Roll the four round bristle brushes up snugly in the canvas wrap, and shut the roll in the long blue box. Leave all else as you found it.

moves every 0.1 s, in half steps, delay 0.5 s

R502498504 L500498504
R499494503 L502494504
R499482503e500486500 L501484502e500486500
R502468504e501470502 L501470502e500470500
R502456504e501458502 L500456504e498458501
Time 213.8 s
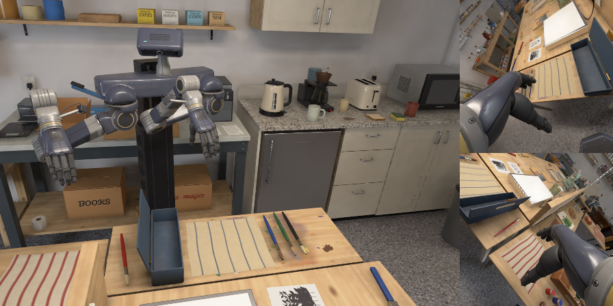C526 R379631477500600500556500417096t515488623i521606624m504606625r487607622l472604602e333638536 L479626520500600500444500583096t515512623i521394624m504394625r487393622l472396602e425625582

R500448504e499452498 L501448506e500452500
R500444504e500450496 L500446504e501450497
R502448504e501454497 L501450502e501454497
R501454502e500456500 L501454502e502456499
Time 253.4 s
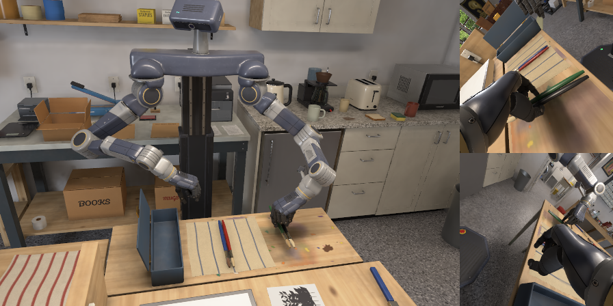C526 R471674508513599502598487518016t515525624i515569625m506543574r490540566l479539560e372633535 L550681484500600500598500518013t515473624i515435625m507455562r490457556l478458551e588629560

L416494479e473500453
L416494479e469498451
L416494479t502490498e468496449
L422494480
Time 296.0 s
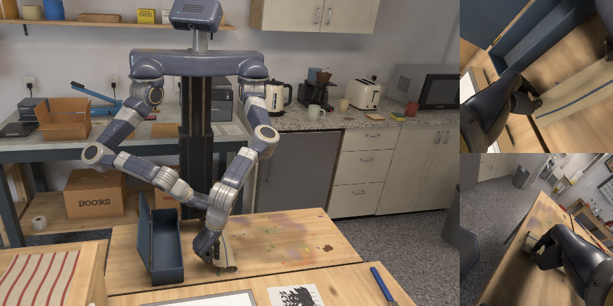C526 R487686493513599502597487518000t516539623i518553625m507545563r490543556l478542551e387638519 L497685446541591508589458517000t515459624i517444625m507455563r490457556l478458551e535612509

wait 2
Rt500507498i500492497 Lt501492497i501509497m500500501r500500501l500500501
Rt500501499i499499499m499499504r500498504l500499501 Lt500499499i500503499m500502503r500502503l501501503
Rt499495500i498507500m499499505r500497508l501498504 Lt500507500i499496500m500500506r500501505l501502507
Rt500493501i499509501m499499509r500498506l501498505 Lt500510500i499493500m500501506r500502506l500502504
Rt500492501i499510501 Lt500511501i499492501m500500505l500501502
Rt500496501i499505501m500500505r500500502 Lt500506501i499496501r500500502l500500502
Rr500500502l500500502 Lt500502500m500500502r500500502
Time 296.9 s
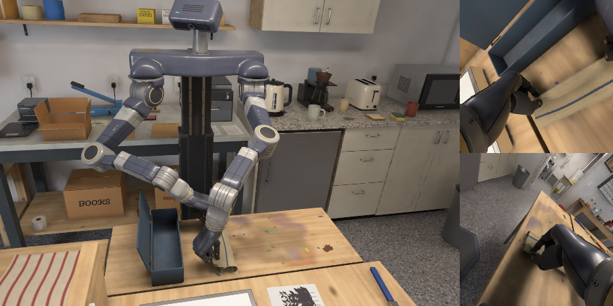C526 R487686493513599502597487518000t515539623i517553625m507545563r490543556l478542551e387638519 L497685446542591508589458517000t515459624i516444625m507455563r490457556l478458551e535612509

Rm500500502r500500502 Lm499500502r500500502
R496492502m500500501r500500502l500500502 L494490501t500499500r500500502l500500502
R484478499 L484478499m500500502r500500502
R476460497 L481464503499500503500t500501500i500499499m500500502
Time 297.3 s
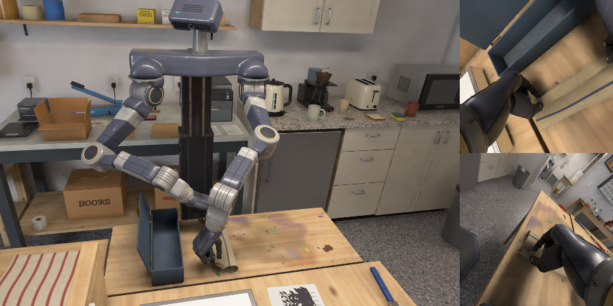C526 R487686493513599502597487518004t515533624i516560625m506544572r490540563l479540556e387638519 L497685446542591508589458517005t515467624i516439625m507456570r490459562l478460556e535612509

R477440494l500499501 L491454509500500504500l501501501
R466432486 L506458520497500508500t500505500i500495500
R443436473e464464496 L512476532498500513500e568506514
R424442463499498503500 L517492541498500517500t500508500i500492500
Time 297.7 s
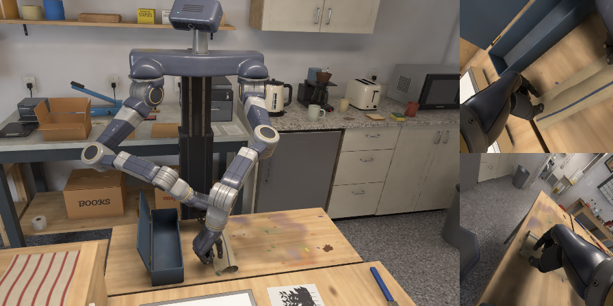C526 R487685493513599502597487518007t515531624i515562626m506544574r490540565l478540558e387638519 L496685445542591508589458517007t515469624i515438626m506457572r490459564l478460558e534612509

R418444460l501500500 L517496541496500518500
R418444460 L515496542497500520500t500506500i499493500
R418444460501500502500e471462504 L515496542499500519500t500505500i499494500
R418442460t500501500e470458502 L517496541498500517500t500507500i499493500
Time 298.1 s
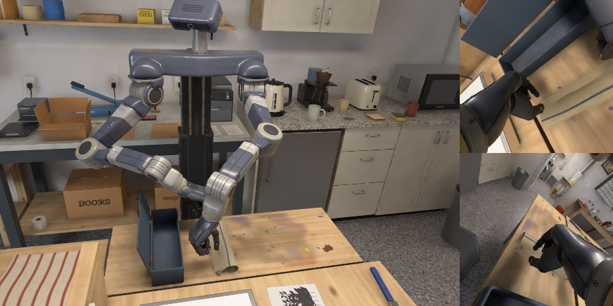C526 R481674491513599502597487518007t515531624i515562626m506544574r490540566l478539559e382634519 L494676447539592507590461517009t515470624i515437625m506457574r490459566l479461560e539610509

R418442460499498503500e476458497 L517498541498500517500t500506500i500494500
R419444461e479460495 L515498542498500517500t500506500i500494500
R416446461e484460495 L514496540496500518500t500506500i500494500
R415448459502500504500i500499500e486460491 L517496541496500518500t500507500i500494500
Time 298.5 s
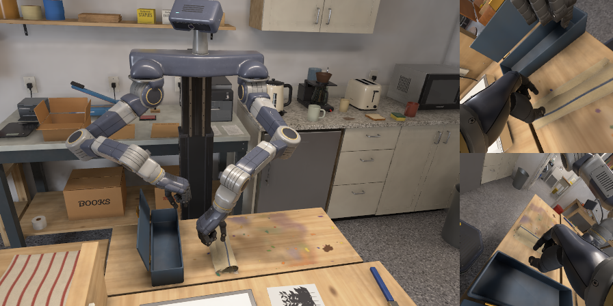C526 R463661482512599502597488519007t515531624i515562626m506544574r490540566l479539559e374626521 L496675455526596504595474518020t515478624i515429625m506457574r490459566l479461560e555615515

R415452459e489458488 L517498541499500519500t500507500i500494500
R412462458499500503500e492462489 L512498532499500514500
R409474455e496466488 L506498515
R428488466499500503500
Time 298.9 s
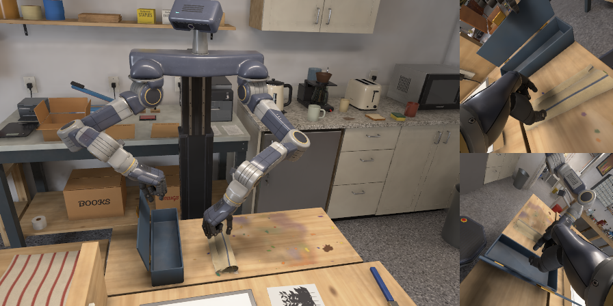C526 R445649473511599501597489520006t515532624i515562626m506544574r490540566l479539559e368617522 L499675463513599502597487519031t515485624i515421625m506457574r490459566l479461560e566622524

R465496485
hold
R504498503
hold
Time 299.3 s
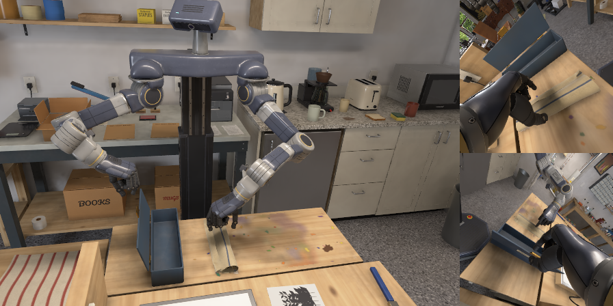C526 R425639463510600502598490520005t515532624i515562626m506544574r490540566l479539559e365609521 L502674471500600500598500519042t514493624i515414625m506457574r490459566l479461560e573628535

hold
L504520503t500498500i500501500
L506540503t501493500i501506500m500500499l500500499
L509546504501500502500t500497500i500503500m500500501l500499500
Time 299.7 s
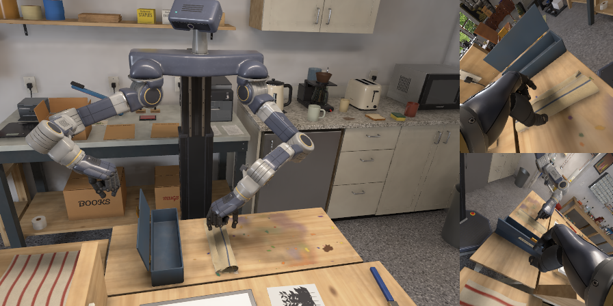C526 R415637459509600502598491520005t515532624i515561626m506544574r490540566l479539559e364606520 L502675471500600500598500519043t514493624i515413625m506457574r490459566l479461560e573628535

L506542503t501490500i501509500m500500499r500500499l500500499
L504534503t500501500i500499500m500500501r500501500l500500501e495508503
L502526504i500499500
L501522502r500500501
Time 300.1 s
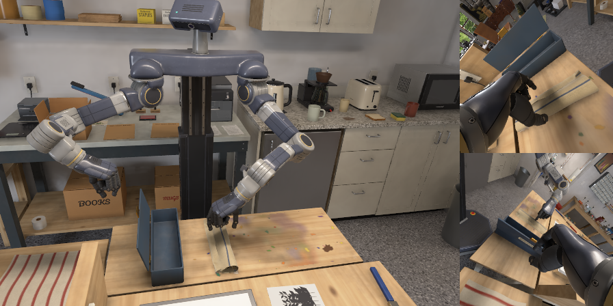C526 R415637459509600501598491520005t515532624i515561626m506544574r490540566l479539559e364606520 L502676471500600500598500519043t514493624i515413625m506457574r490459566l479461560e573629536

L499520503
L501512502
Ll500500499
hold
